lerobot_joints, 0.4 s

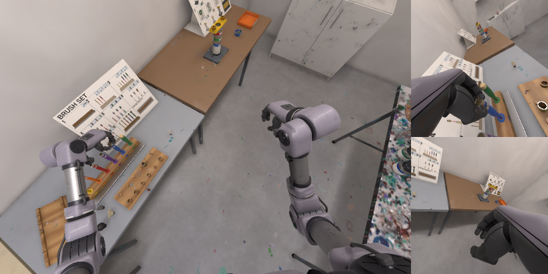R joints 6 17 135 15 -102 12, 440 -311 1120, 0 1 -100, 100 0 0, 24, tips 15 27 124, 22 66 125, 5 66 125, -11 40 66, -27 38 60. L joints 19 21 84 43 -70 -33, 571 352 958, 3 -6 -100, -86 50 -5, 14, tips 15 -32 124, 22 -62 126, 5 -61 126, -12 -43 56, -28 -40 51. Torso joints 597. Base. Head -14 68. Camera 216 -13 1685, 37 -9 -93, -23 -97 0
{"right_j1.pos": 6.3, "right_j2.pos": 16.9, "right_j3.pos": 134.6, "right_j4.pos": 15.2, "right_j5.pos": -102.3, "right_j6.pos": 12.3, "right_grip.pos": 25, "right_thumb_x.pos": 15.1, "right_thumb_y.pos": 27.3, "right_thumb_z.pos": 124.0, "right_index_x.pos": 22.2, "right_index_y.pos": 65.8, "right_index_z.pos": 125.0, "right_middle_x.pos": 5.0, "right_middle_y.pos": 65.9, "right_middle_z.pos": 125.1, "right_ring_x.pos": -11.3, "right_ring_y.pos": 39.8, "right_ring_z.pos": 65.5, "right_little_x.pos": -27.1, "right_little_y.pos": 37.9, "right_little_z.pos": 59.6, "left_j1.pos": 19.1, "left_j2.pos": 21.3, "left_j3.pos": 84.1, "left_j4.pos": 43.5, "left_j5.pos": -70.4, "left_j6.pos": -32.9, "left_grip.pos": 15, "left_thumb_x.pos": 14.7, "left_thumb_y.pos": -32.0, "left_thumb_z.pos": 124.4, "left_index_x.pos": 21.7, "left_index_y.pos": -61.6, "left_index_z.pos": 125.7, "left_middle_x.pos": 5.0, "left_middle_y.pos": -60.8, "left_middle_z.pos": 125.6, "left_ring_x.pos": -11.8, "left_ring_y.pos": -43.0, "left_ring_z.pos": 55.6, "left_little_x.pos": -27.7, "left_little_y.pos": -39.9, "left_little_z.pos": 50.8, "t1.pos": 596.6, "forward.pos": 0.0, "left.pos": 0.0, "turn_left.pos": 0.0, "pan.pos": -13.5, "tilt.pos": 67.7}

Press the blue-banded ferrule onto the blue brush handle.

{"right_j1.pos": 6.3, "right_j2.pos": 16.9, "right_j3.pos": 134.6, "right_j4.pos": 15.2, "right_j5.pos": -102.4, "right_j6.pos": 12.3, "right_grip.pos": 25, "right_thumb_x.pos": 15.1, "right_thumb_y.pos": 26.5, "right_thumb_z.pos": 124.0, "right_index_x.pos": 22.6, "right_index_y.pos": 65.6, "right_index_z.pos": 124.9, "right_middle_x.pos": 5.0, "right_middle_y.pos": 66.4, "right_middle_z.pos": 125.0, "right_ring_x.pos": -11.4, "right_ring_y.pos": 39.7, "right_ring_z.pos": 65.2, "right_little_x.pos": -27.4, "right_little_y.pos": 38.0, "right_little_z.pos": 59.1, "left_j1.pos": 19.1, "left_j2.pos": 21.3, "left_j3.pos": 84.0, "left_j4.pos": 43.5, "left_j5.pos": -70.4, "left_j6.pos": -33.0, "left_grip.pos": 36, "left_thumb_x.pos": 14.7, "left_thumb_y.pos": -21.6, "left_thumb_z.pos": 124.2, "left_index_x.pos": 22.9, "left_index_y.pos": -72.1, "left_index_z.pos": 125.7, "left_middle_x.pos": 5.0, "left_middle_y.pos": -72.5, "left_middle_z.pos": 125.6, "left_ring_x.pos": -11.8, "left_ring_y.pos": -42.0, "left_ring_z.pos": 60.6, "left_little_x.pos": -27.7, "left_little_y.pos": -38.9, "left_little_z.pos": 54.8, "t1.pos": 596.5, "forward.pos": 0.0, "left.pos": 0.0, "turn_left.pos": 0.0, "pan.pos": -13.5, "tilt.pos": 67.7}
